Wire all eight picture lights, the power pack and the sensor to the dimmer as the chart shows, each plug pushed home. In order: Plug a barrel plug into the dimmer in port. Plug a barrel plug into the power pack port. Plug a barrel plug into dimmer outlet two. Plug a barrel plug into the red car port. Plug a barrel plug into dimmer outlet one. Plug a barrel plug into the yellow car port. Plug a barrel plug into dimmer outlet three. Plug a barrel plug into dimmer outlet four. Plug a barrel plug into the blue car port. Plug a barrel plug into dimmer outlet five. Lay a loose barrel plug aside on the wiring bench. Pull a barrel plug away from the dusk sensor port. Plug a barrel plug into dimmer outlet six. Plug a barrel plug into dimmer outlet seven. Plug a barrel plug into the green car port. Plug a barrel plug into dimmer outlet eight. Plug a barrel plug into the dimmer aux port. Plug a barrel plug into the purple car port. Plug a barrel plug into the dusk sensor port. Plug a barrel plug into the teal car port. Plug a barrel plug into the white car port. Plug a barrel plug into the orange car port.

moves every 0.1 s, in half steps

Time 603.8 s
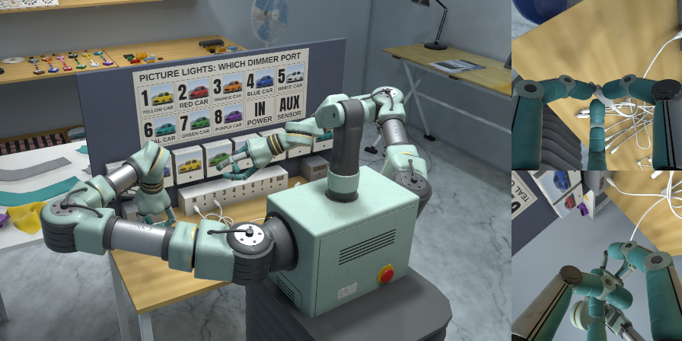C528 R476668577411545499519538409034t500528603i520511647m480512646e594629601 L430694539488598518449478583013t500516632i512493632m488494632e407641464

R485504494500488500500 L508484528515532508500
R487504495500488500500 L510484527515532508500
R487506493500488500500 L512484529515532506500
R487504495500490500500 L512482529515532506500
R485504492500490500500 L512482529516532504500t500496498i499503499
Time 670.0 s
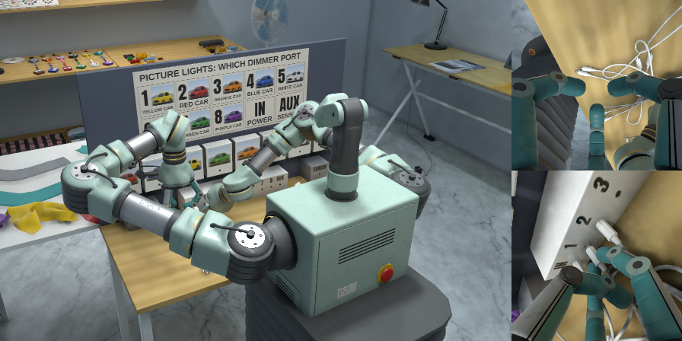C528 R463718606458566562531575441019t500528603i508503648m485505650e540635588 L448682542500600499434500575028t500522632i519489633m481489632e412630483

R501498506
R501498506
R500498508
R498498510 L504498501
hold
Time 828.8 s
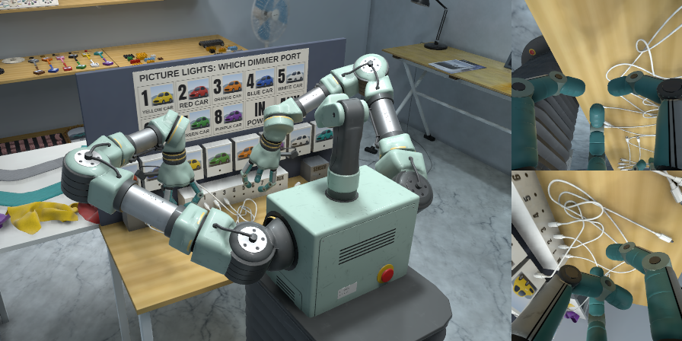C528 R499687585476595519480514403031t500528602i518510646m482510647e579602588 L448682542500600499434500575028t500522633i520489632m481489633e414622481

R464560467477530482500
R464564467475530484500
R463566467476530486500
R463570467476532488500e427560506
R463578467476530490500
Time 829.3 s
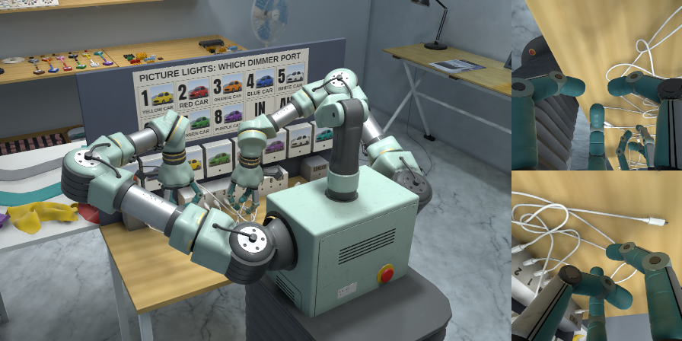C528 R491702577491600504458500409031t500528602i518510646m482510647e560613590 L448682542500600499434500575028t500522633i520489632m481489633e414622481

R464590469477528493500
R467592472481524494500
R472582477485520494500
R483556484490514498500
R492528490
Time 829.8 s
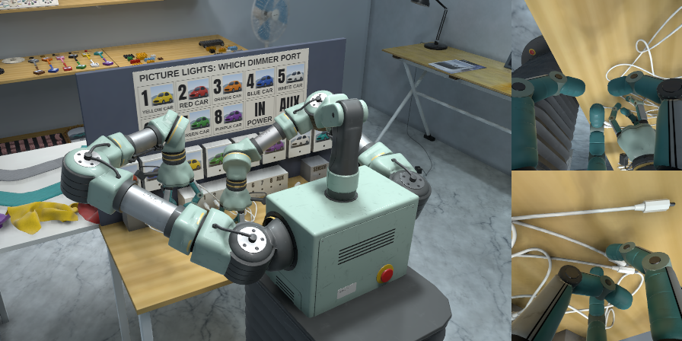C528 R484720572496600492443491418030t500528602i518510646m482510647e548629591 L448682542500600499434500575028t500522633i520489632m481489633e414622481

hold
hold
hold
hold
hold
hold
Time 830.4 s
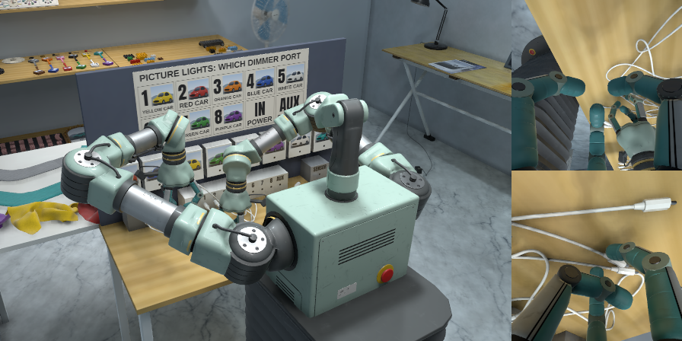C528 R484721571495600492443491418030t500528602i518510646m482510647e548630591 L448682542500600499434500575028t500522633i520489632m481489633e414622481

Ri496497500m504498500
hold
Rm504498500
Ri498499500
hold
hold
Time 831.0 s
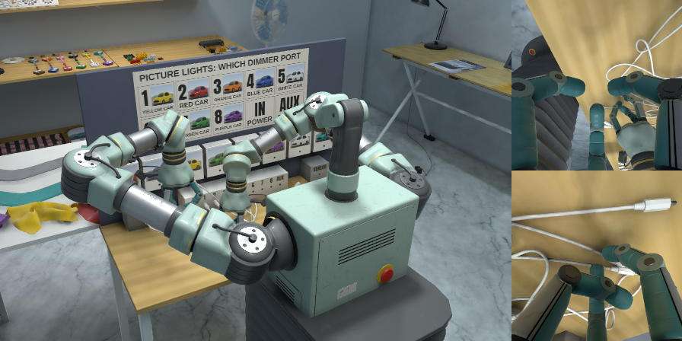C528 R484721571495600492443491418024t500528602i514508646m486508647e548630591 L448682542500600499434500575028t500522633i520489632m481489633e414622481

hold
hold
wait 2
R502508499
R502516499
R502520499
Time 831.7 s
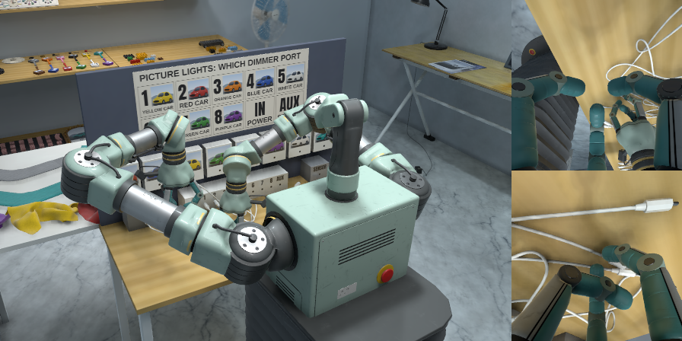C528 R484722571495600492443491418024t500528602i514508646m487508647e547631591 L448682542500600499434500575028t500522633i520489632m481489633e414622481

R502516500
hold
R504502499
hold
hold
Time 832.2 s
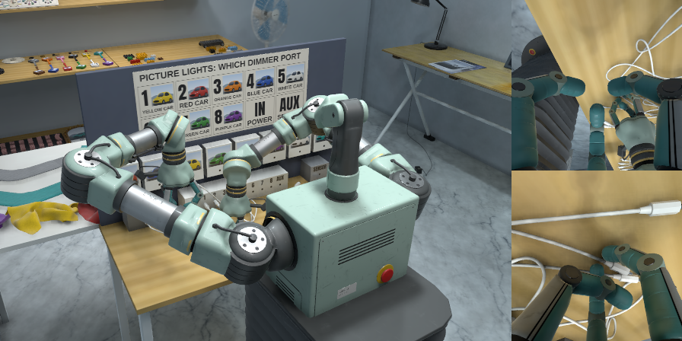C528 R484725571495600492443491418024t500528602i514508646m487508647e547632591 L448682542500600499434500575028t500522633i520489632m481489633e414622481

hold
hold
hold
Ri493496500m507496500
hold
hold
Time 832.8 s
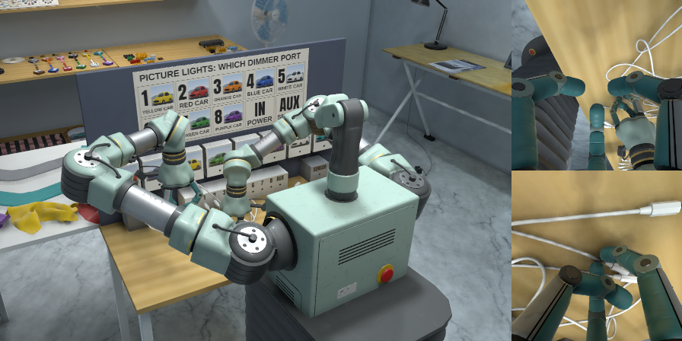C528 R484725571495600492443491418018t500528602i510506647m490506647e547632591 L448682542500600499434500575028t500522633i520489632m481489633e414622481

Rm505497499
hold
Rm504498498
Rt500500499m504498497
Rt500500498m504498496
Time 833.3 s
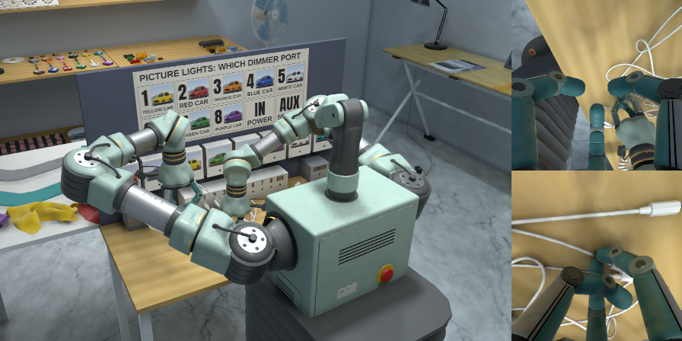C528 R484725571495600492443491418014t500528602i509504647m493504647e547632591 L448682542500600499434500575028t500522633i520489632m481489633e414622481

Rm501499499
Rm499500500
Rt500500501m499501501
hold
Rt500500502
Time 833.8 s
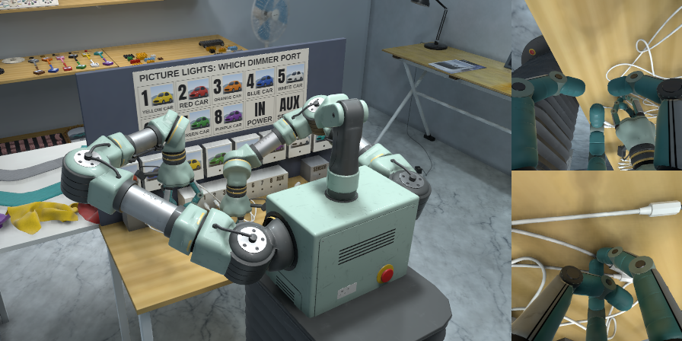C528 R484725571495600492443491418014t500528601i508504647m493503646e547632591 L448682542500600499434500575028t500522633i520489632m481489633e414622481

hold
R502498499
R502498492500496500500
R503498486500490500500t500500499
R503496476500484500500t500500498
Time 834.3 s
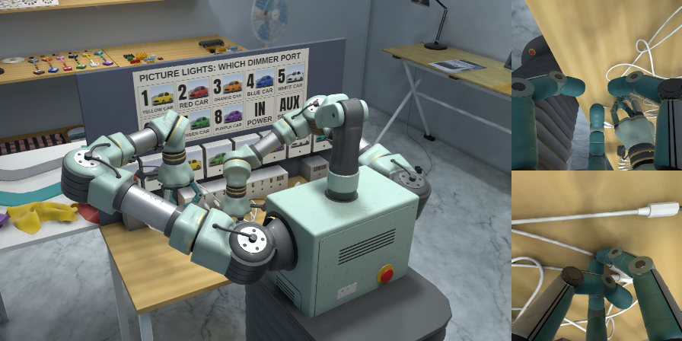C528 R484725570496600492445491417014t500528602i508504647m493504646e547632591 L448682542500600499434500575028t500522633i520489632m481489633e414622481

R504496472500482500500
R505496468500480500500
R505498470500478500500t500500501
R505498470500478500500
R505498470500478500500
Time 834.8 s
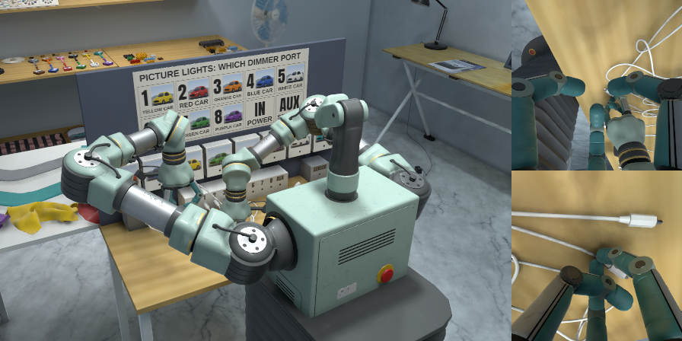C528 R484725564497600492459491409014t500528602i508504647m493504646e544632589 L448682542500600499434500575028t500522633i520489632m481489633e414622481

R505496468500480502500t500500501
R505496468500480502500
R504496472500482500500
R503498478500484500500t500500499
R503498486t500500498
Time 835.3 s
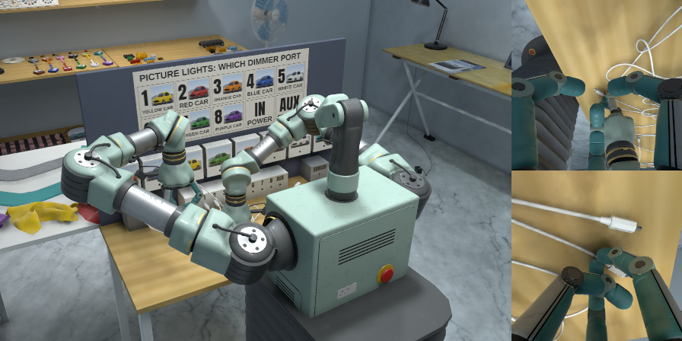C528 R485724558498600491473491404014t500528602i508504647m493504646e542631588 L448682542500600499434500575028t500522633i520489632m481489633e414622481

hold
R503498497
Rt500500501
hold
Rt500500502
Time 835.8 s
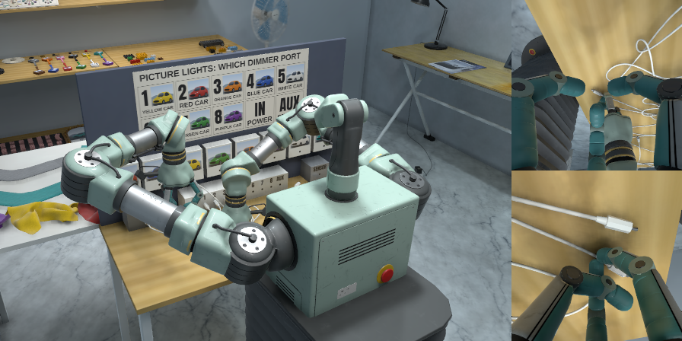C528 R485724557498600491474491404014t500528601i508504647m493504646e542631588 L448682542500600499434500575028t500522633i520489632m481489633e414622481

Rt500500501
hold
Ri509506500m490506500
Rt500500499
Rt500500498i508505500
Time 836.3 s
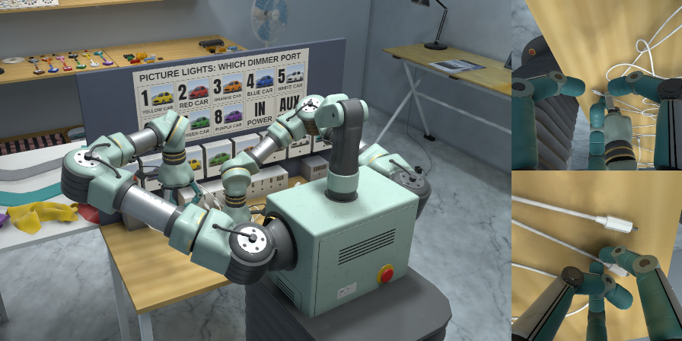C528 R485724557498600491474491404022t500528602i513507646m488507646e542631588 L448682542500600499434500575028t500522633i520489632m481489633e414622481

hold
hold
Rt500500501
hold
Rt500500502
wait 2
R502472500
R504444501
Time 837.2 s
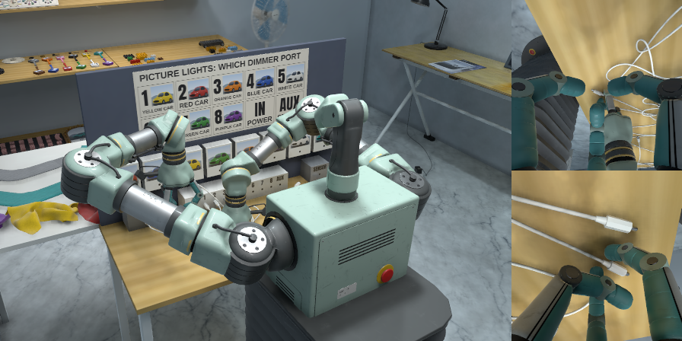C528 R485724557498600491474491404029t500529603i516510647m483509646e542630588 L448682542500600499434500575028t500522633i520489632m481489633e414622481

R510414509505492503500
R521400517513486507500
R531402528520478513500e553416494
R537414535523474516500
R542428540522472519500
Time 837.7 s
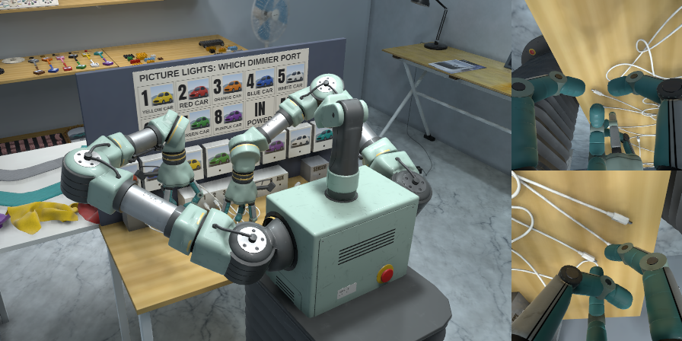C528 R489704562492600501486500401029t500528603i516510647m483509646e552614587 L448682542500600499434500575028t500522633i520489632m481489633e414622481

R543436543522472519500
R543440545524472522500
R543442545523472524500
R543442545523474526500
R545440545520476527500
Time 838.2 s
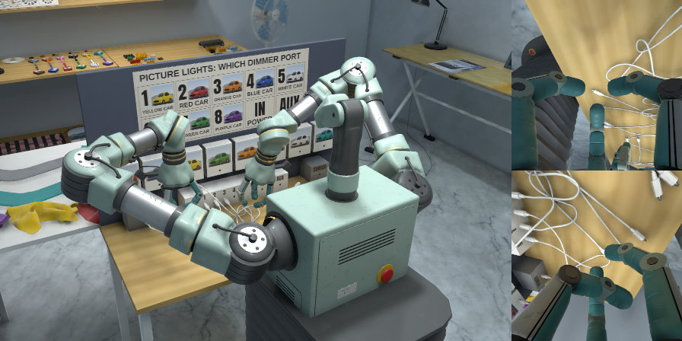C528 R497690573472595514507517402029t500528603i516510647m483509646e573604588 L448682542500600499434500575028t500522633i520489632m481489633e414622481

R544440549519476531500e621490508
R543440553517476533500
R545444555515478534500
R544446557513480534500
R545448562512482536500
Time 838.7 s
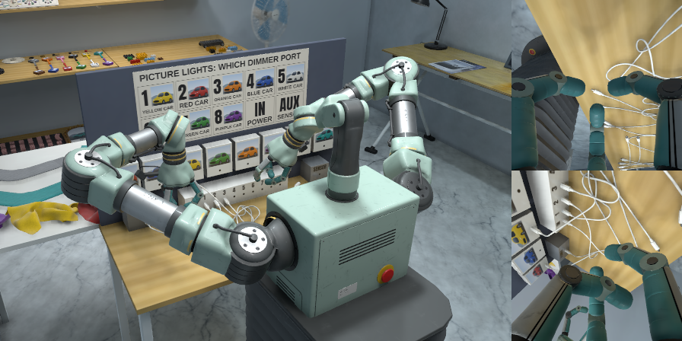C528 R506677585447582519517532407029t500529603i516510647m483509646e602606590 L448682542500600499434500575028t500522633i520489632m481489633e414622481

R545450564510482537500
R544454566507484539500e625570492
R542460565503486540500
R536470560502488535500
R528480549500492529500
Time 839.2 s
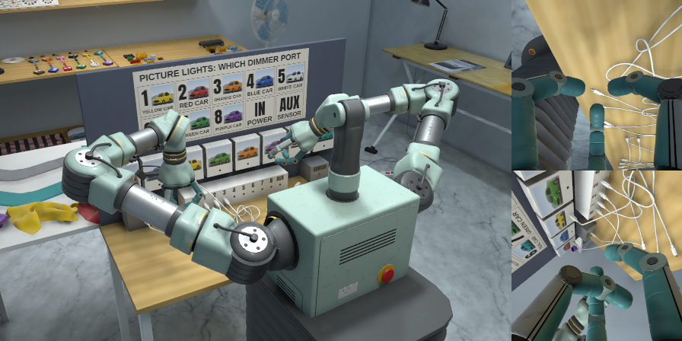C528 R515667600423562514518542411029t500528603i516510647m483509646e630621589 L449682542500600499434500575028t500522633i520489632m481489633e414622481

R518488531500496516500
R507492512500498508500
hold
hold
hold
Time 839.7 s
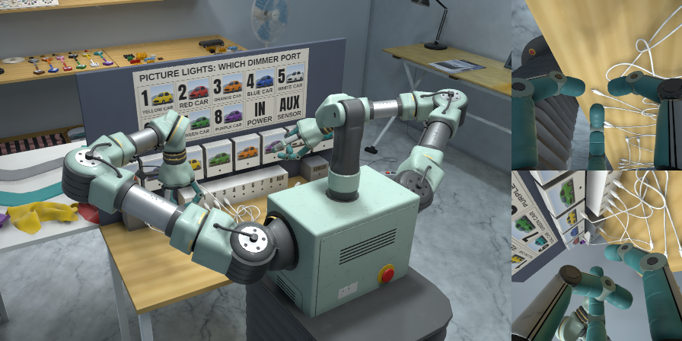C528 R517666604418556512516543411029t500528603i516510647m483509646e635626588 L448682542500600499434500575028t500522633i520489632m481489633e414622481

hold
R500498498
L513504499502494500500
L530514503502486500500
L556532507500476500500
L575548511500466500500
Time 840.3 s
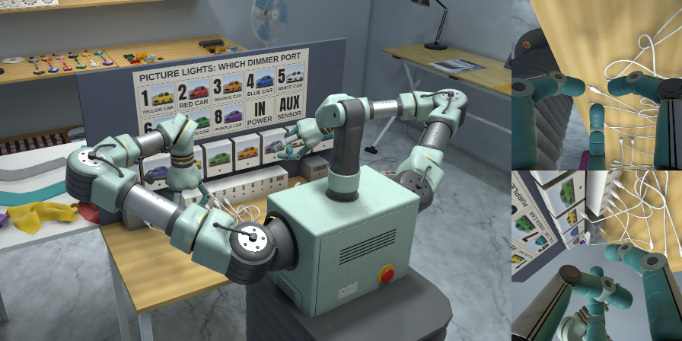C528 R517666604418556512516543411029t500528603i516510647m483509646e635626588 L455685543500600500427500568028t500522633i520489632m481489633e415624484

L587564514500460500500
L589574512500460500500
L586584512500464498500
L580590508500468498500
L570596508502470499500
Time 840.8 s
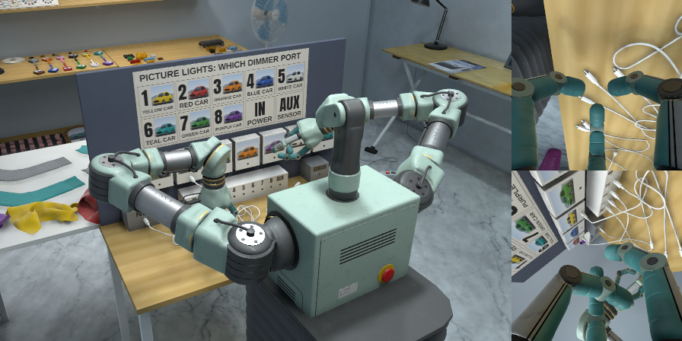C528 R517666604418556512516543411029t500529603i516510647m483509646e635626588 L474704547500600499411500545028t500522633i520489632m481489633e420635501

L560602506502476500500
L546598505502482500500
L533586501500488500500e517560533
L518560500500492498500
L508532500
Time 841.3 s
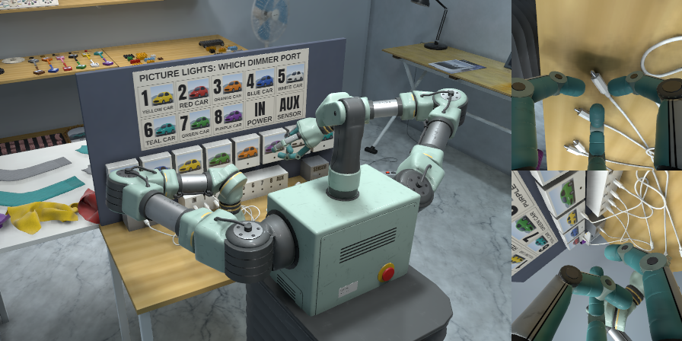C528 R517666604418556512516543411029t500528603i516510647m483509646e635625588 L483723548500600499406500534028t500522633i520489632m481489633e424650511

hold
hold
hold
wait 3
L497496497
hold
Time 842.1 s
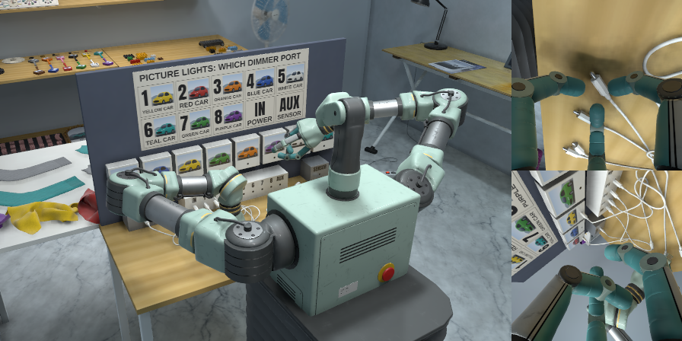C528 R517666604418556512516543411029t500529603i516510647m483509646e635626588 L483724548500600500406500534028t500522633i520489632m481489633e425651512

hold
hold
hold
L499510496
L499520494500498500500
L499524494
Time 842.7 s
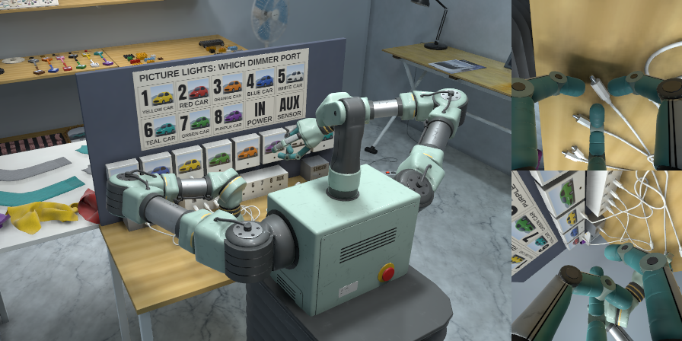C528 R517666604418556512516543411029t500528603i516510647m483509646e635626588 L482726548500600499406500533028t500522633i520489632m481489633e424652511

L499518496
L499512498
hold
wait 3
L501500496
hold
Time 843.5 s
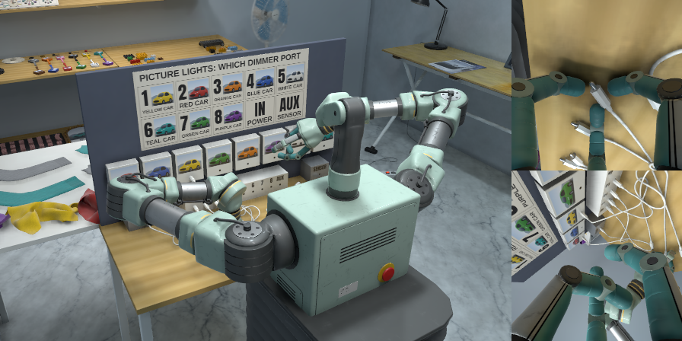C528 R517666604418556512516543411029t500529603i516510647m483509646e635626588 L482729548500600499406500533028t500522633i520489632m481489633e424654511

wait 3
L500498500
hold
hold
L500500500
Lt500501499
hold
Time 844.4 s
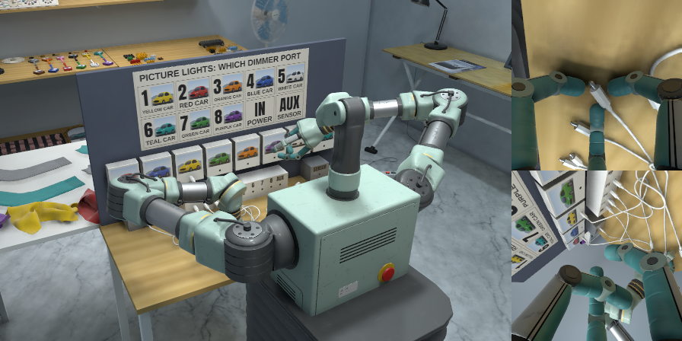C528 R517666604418556512516543411029t500528603i516510647m483509646e635626588 L482729548500600499406500533028t500522632i520489632m481490632e425654512

Lt500501500m500499500
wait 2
Lt500499501i499500501m499499501
Lt500496501i497502501m503502501
Lt500495500i496502500m504502500
Lt500495500i496503500
Lt500496500i495503500m504503500
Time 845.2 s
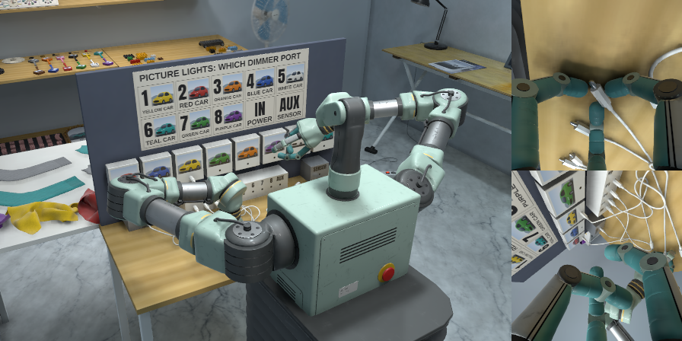C528 R517666604418556512516543411029t500528603i516510647m483509646e635626588 L482729548500600499406500533021t500518632i516491633m484491632e425654512

Lt500497500m504503500
Lt500501500i496502500
Lt500500499i498501499m501501499
Lt500498498i496502497m503502497
Li497502497
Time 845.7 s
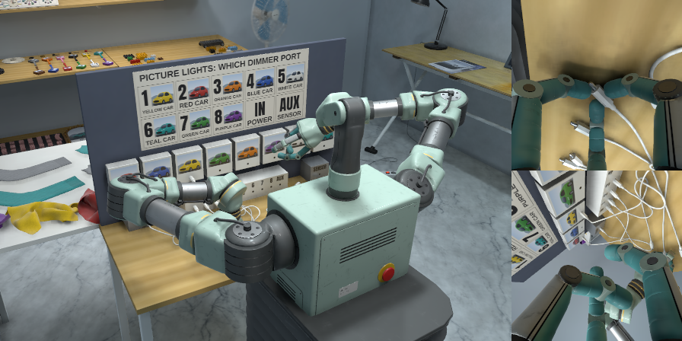C528 R517666604418556512516543411029t500529603i516510647m483509646e635626588 L482729548500600499406500533015t500517632i513492632m488493632e425654512

L500498498t500496499m502501499
L500490498t500497499i499502499m500500501
L500482498
L499476498i499503500m500501500
L499476496
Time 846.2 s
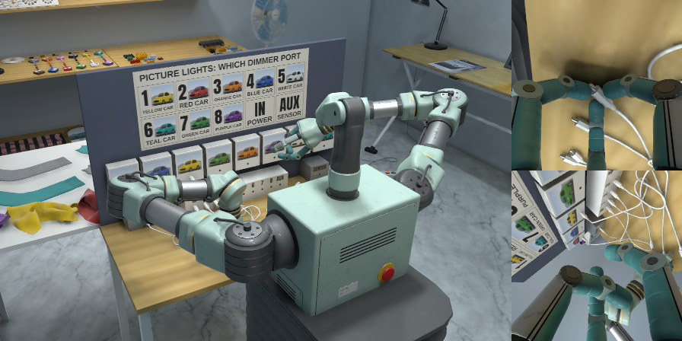C528 R517666604418556512516543411029t500528603i516510647m483509646e635626588 L482727548500600499406500533014t500516632i512492632m488493632e425653512

L499476496
L501478496
L500482498
hold
hold
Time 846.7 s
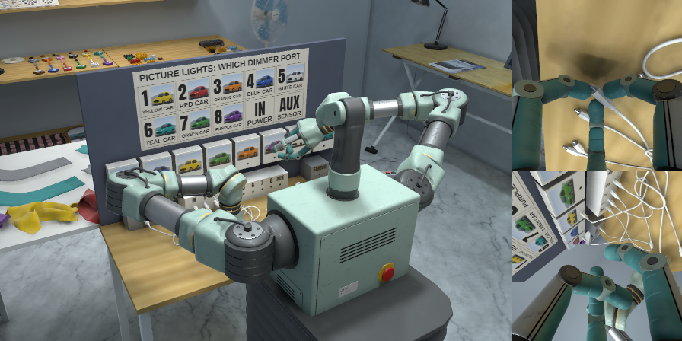C528 R517666604418556512516543411029t500528603i516510647m483509646e635626588 L483723548500600499406500533014t500516632i512493633m488493632e424650511

L499498498
hold
L499496498
R496498493 L498482500502502500500
R492500492500498502500 L498462501502504500500
R486502489 L496440507500508500500
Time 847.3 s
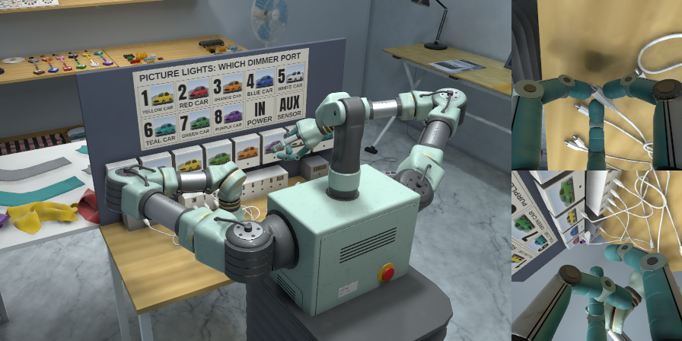C528 R516666603418556511517543411029t500528603i516510647m483509646e634625588 L482719548500600500406500534014t500516632i512493633m488493632e424649511

R482504488500498502500 L497428512500514500500
R481504485500498502500 L495426519500522502500
R481504485497496503500 L496432526501530502500
R481504485 L497444532503534507500
R483506486497496503500 L496454534506536510500
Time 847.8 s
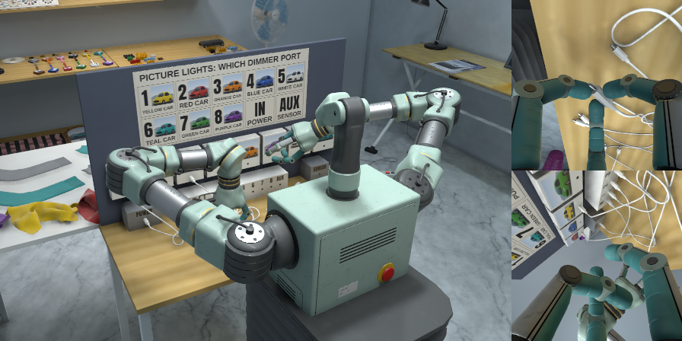C528 R512668601417554509518542411029t500529603i516510647m483509646e631626590 L481704554497600501415497552014t500516632i512493633m488493632e426637512

R481504485 L496464534508536510500
R483504486499496504500 L497470532510536510500
R481504483 L497474532512536511500
R481504483499498504500e480498508 L497476530512536511500
R481504485499498504500 L497478530512536511500
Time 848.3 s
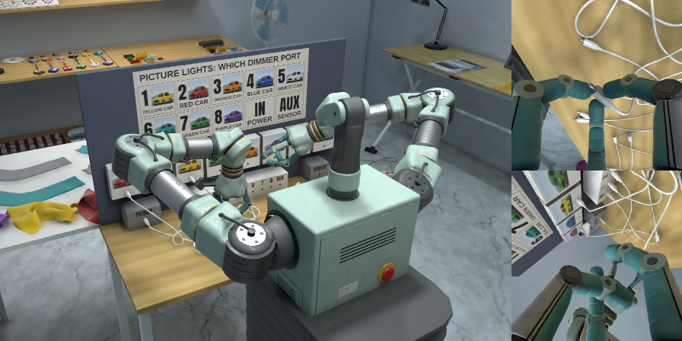C528 R508669598415552506519541411029t500528603i516510647m483509646e628626592 L480699563491599510434486574014t500516632i512493633m488493632e430629514

R481504485497496503500 L497480530514536511500
R481504485 L496480528514536509500
R483504486498496501500 L494482525515536508500
R483506486 L492482525515536508500
R481504485499496504500 L491484522515536508500
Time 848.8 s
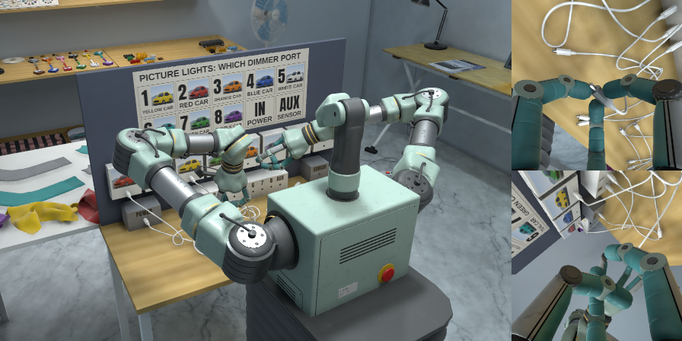C528 R504671596414551503520540411029t500528603i516510647m483509646e624627593 L479695570488596524458474587014t500516632i512493633m488493632e431625514

R481504485 L491484521515536506500
R481504485497498503500 L492482519514536503500
R483504486498498501500 L492482519514536503500
R481504485497496503500 L491482521516536504500
R483504486 L491484521516536502500
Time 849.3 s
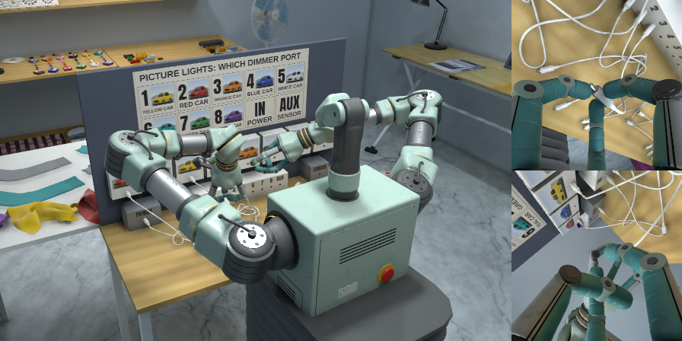C528 R500672593413549500522539410029t500529603i516510647m483509646e621629596 L477691575494593537485463592014t500516632i512493633m488493632e428625510

R481506485499496504500 L492484519516536502500
R481504485 L490484518516534500500e477510474
R481504485499498504500 L490486516516534500500
R483504486498498501500 L490488516517536498500
R483506484498496501500 L490488516517536498500
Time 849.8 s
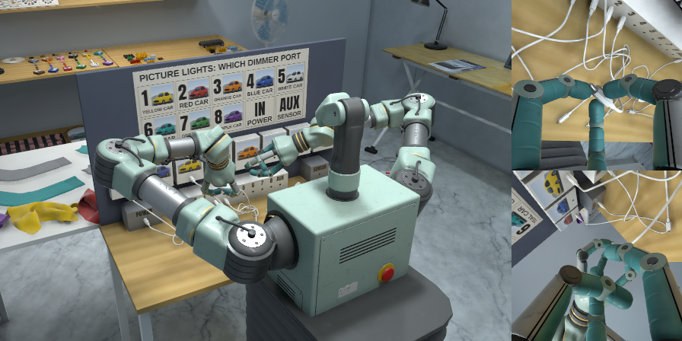C528 R496673591412547498523538410029t500529603i516510647m483509646e617632598 L476688580506587548510451587014t500516632i512493632m488493632e423627504

R483504486498496501500 L490488518517536498500
R483504486497496503500e480508508 L490488518517534496500t500496498i498503498m500502499
R484504488 L490490516515536495500
R488502489 L489490514516536493500
R492500492 L489492514516536493500
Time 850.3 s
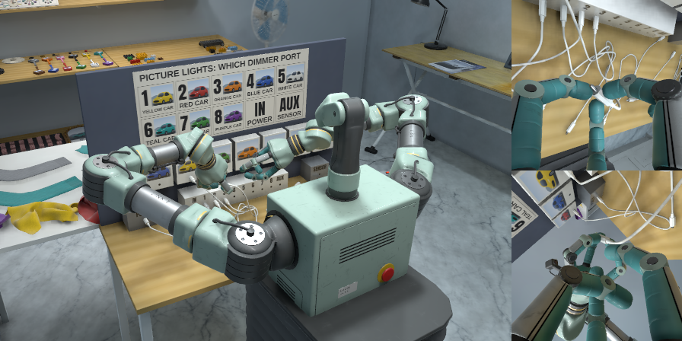C528 R492675588411546495524537410029t500528603i516510647m483509646e613634599 L474686585523581555532441574013t500516632i512493632m488493632e418634497

L489492514516536491500
L489494512514536491500
L489494514514534491500
L491496510512530491500m501503499
L494496509510524492500
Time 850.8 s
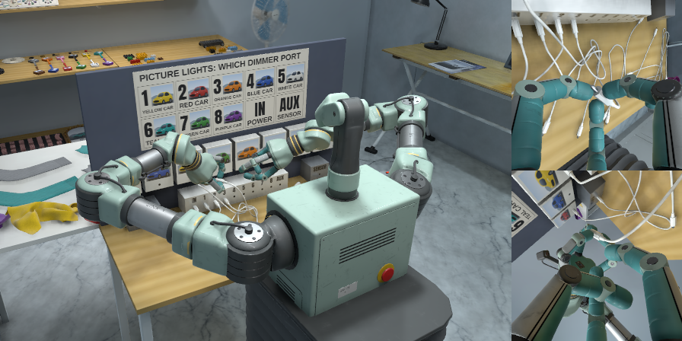C528 R492675588411546495524537410029t500528603i516510647m483509646e613634599 L472685588543572554544431557013t500516632i511494632m488492632e414642493

L495498503507514496500
hold
hold
Lm502504498
hold
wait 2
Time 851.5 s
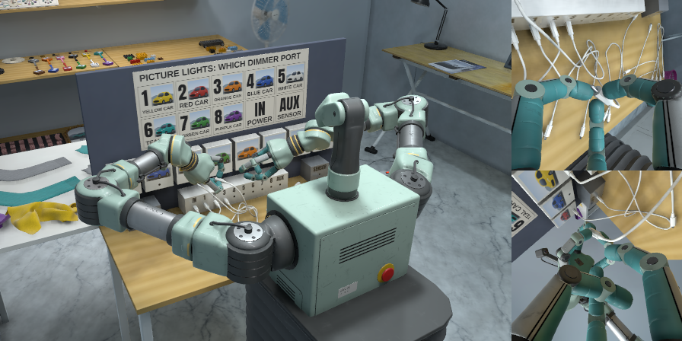C528 R492675588411546495524537410029t500528603i516510647m483509646e613634599 L471685589546571554546429554013t500516632i511494632m488493632e414645493

R499498496 L502498499
R497498493 Li499503499
hold
L503498497
hold
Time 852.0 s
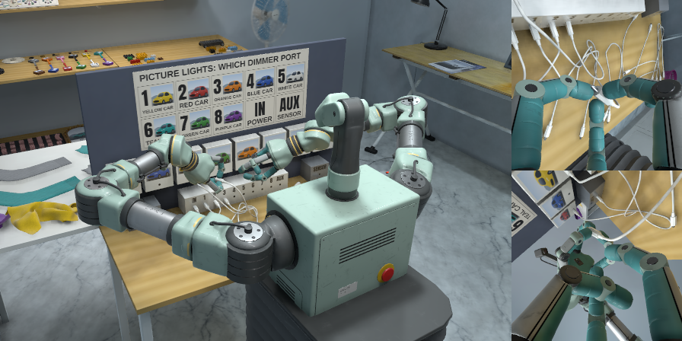C528 R492675588411546495524537410029t500529603i516510647m483509646e613635599 L471686589546571554546429554013t500516632i511494632m488493632e414645493

hold
hold
R495502497505494505500
R486508497510490510500
R476516498513486515500
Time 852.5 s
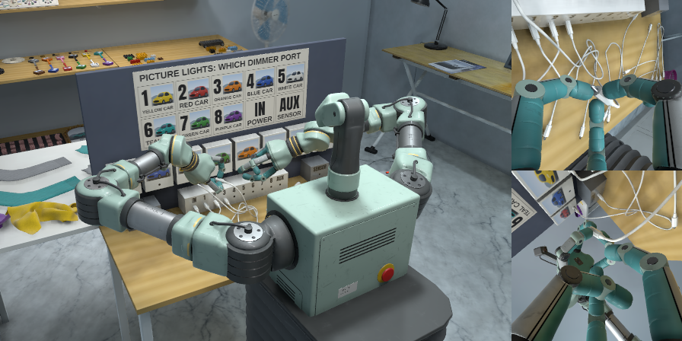C528 R491675588410544494526540412029t500528603i516510647m483509646e612636600 L472686588546571554546429554013t500516632i511494632m488493632e414645493

R467520501514484518500
R461522501511488515500
R457522500508492510500
R457518500
R457516500501498502500
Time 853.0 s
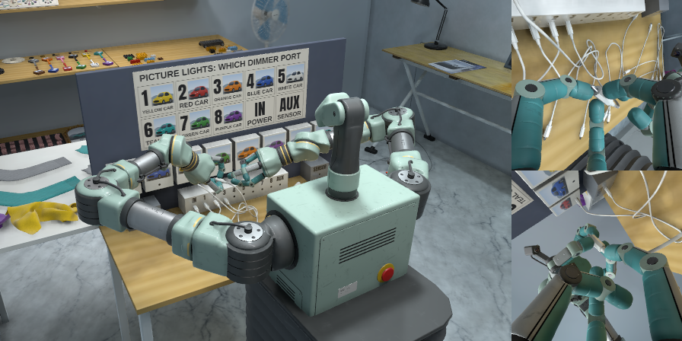C528 R482680588407536489529549418029t500528603i516510647m483509646e605645602 L472686589546571554546429554013t500516632i511494632m488493632e414645493

R463512500 Lm503504497
R469510499
R482506500
hold
hold
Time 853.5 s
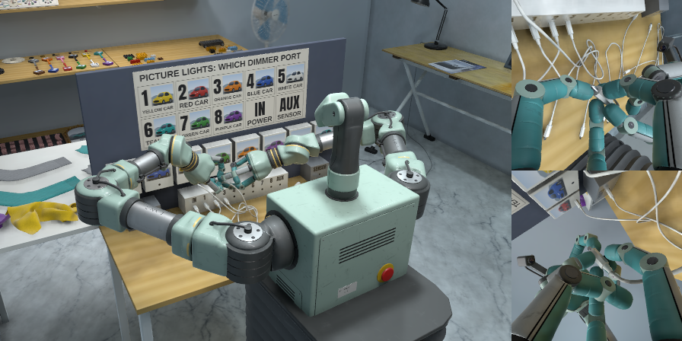C528 R475683589407535488529549418029t500529603i516510647m483509646e599648603 L472686588546571554546429554013t500516632i512494632m488493632e414645493

hold
hold
Li500502500
R501498496
R501498494
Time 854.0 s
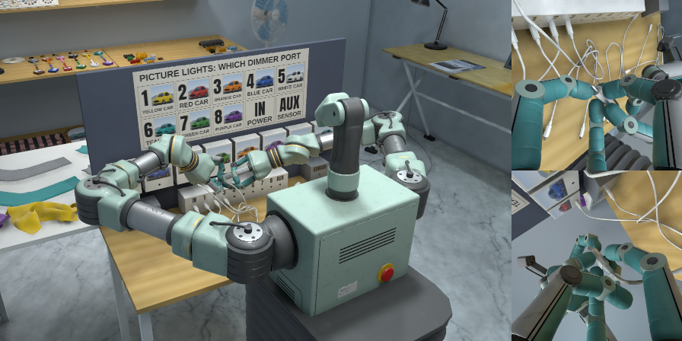C528 R475683589407535488529549418029t500528603i516510647m483509646e599648603 L472686588546571554546429554013t500516632i512494632m488493632e414645493

Re494494501
R503500495
hold
hold
hold
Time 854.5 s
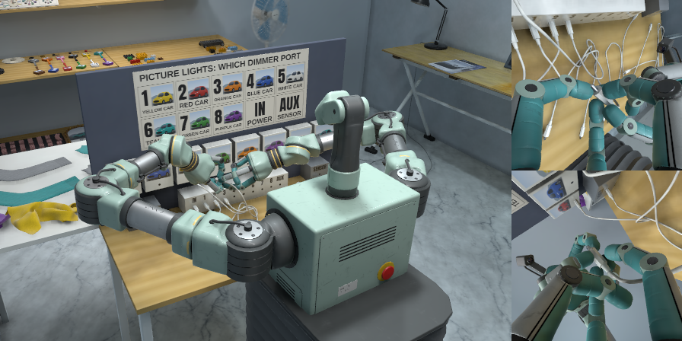C528 R476683588407535488529549418029t500528603i516510647m483509646e599648603 L472686588546571554546429554013t500516632i512494632m488493632e414644493

hold
Ri495497501m505498501
hold
Rm505497501
Ri494497499m505497500
Ri494497499m505497500
